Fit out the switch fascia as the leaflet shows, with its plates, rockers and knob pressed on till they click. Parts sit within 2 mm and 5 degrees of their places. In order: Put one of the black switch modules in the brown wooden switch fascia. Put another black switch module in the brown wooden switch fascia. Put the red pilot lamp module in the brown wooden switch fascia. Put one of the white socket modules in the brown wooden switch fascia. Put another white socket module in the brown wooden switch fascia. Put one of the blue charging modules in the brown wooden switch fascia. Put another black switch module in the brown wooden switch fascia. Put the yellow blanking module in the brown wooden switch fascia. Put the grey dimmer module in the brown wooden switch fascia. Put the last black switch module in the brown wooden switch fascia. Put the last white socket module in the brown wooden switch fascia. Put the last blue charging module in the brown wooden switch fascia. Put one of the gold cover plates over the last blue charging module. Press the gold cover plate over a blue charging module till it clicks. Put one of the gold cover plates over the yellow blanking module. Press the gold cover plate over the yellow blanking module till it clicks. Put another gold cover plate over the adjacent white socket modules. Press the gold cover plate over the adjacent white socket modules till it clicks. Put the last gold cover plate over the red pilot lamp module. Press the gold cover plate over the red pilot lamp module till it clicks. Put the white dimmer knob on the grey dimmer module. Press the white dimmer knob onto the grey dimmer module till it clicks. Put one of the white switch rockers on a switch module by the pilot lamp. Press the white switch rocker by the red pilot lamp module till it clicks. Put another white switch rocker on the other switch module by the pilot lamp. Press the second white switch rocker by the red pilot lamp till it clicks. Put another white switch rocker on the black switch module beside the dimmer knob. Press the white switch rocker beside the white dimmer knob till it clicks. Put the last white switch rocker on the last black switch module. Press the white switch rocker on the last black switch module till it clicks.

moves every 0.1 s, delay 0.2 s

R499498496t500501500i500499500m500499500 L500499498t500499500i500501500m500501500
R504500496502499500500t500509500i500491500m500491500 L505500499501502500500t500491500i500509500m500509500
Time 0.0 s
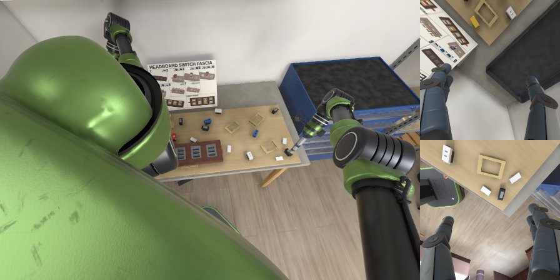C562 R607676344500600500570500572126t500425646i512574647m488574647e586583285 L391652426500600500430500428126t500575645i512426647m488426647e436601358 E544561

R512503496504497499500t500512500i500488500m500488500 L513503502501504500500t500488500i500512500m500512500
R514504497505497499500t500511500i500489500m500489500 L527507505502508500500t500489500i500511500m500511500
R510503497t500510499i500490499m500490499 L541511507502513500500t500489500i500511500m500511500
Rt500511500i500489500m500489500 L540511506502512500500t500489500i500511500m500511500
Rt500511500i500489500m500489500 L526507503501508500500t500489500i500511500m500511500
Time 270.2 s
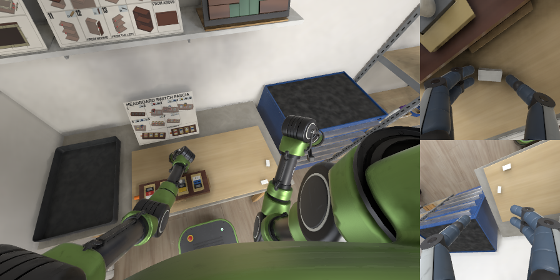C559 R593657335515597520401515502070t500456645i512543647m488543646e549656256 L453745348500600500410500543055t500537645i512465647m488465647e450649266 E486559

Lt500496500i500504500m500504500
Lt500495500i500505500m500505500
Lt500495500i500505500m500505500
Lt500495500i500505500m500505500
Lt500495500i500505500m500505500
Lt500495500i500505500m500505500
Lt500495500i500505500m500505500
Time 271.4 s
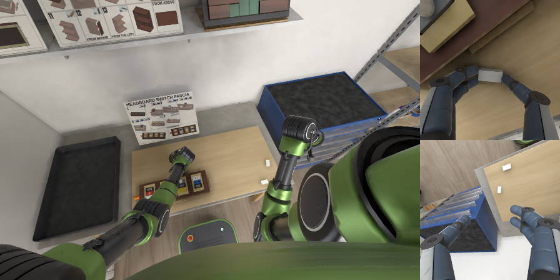C559 R593657335515597520401515502070t500456645i512543647m488543646e549656256 L453745348500600500410500543039t500529646i512472646m488473647e450649266 E486559

L500492499
L499484499500499500500t500497499i500503499m500503499
L499471498500497500500
L496461496500494500500
L490459490500490500500m500502500
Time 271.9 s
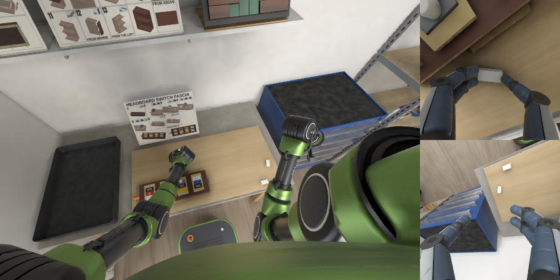C559 R593657335515597520401515502070t500456645i512543647m488543646e549656256 L452742348500600500410500543038t500528645i512473647m488473646e450649265 E486559

L482463483500487500500t500495500
L471475472500483500500i500504499m500503499
L461485463500480500500t500495499m500504499
L452494455500476500500t500495499i500505499
L447497451500473500500
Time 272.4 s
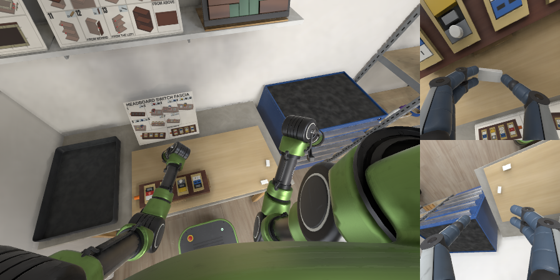C559 R593657335515597520401515502070t500456645i512543647m488543646e549656256 L446727342500600500404500526038t500528646i512473646m488473646e447652256 E486559

L445499448500473500500
L446500449499474500500
L452502454499479501500
L460504462499484501500
L472508473500490501500
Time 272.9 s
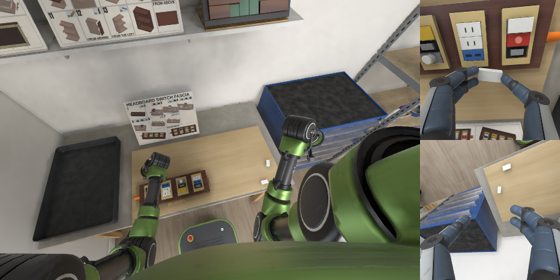C559 R593657335515597520401515502070t500456645i512543647m488543646e549656256 L424726322501600500401501489038t500528645i512473646m488473646e442655240 E486559

L482511483500494501500
L491509491t500497500i500503500m500503500
hold
Lt500496499
hold
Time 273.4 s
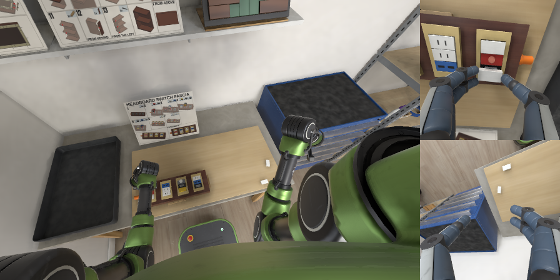C559 R593657335515597520401515502070t500456645i512543647m488543646e549656256 L414730313500600500403500477038t500528646i512473647m488473647e442656233 E486559

hold
hold
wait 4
L500502500499498499500
L499504501499497498500
L499506501499497498500
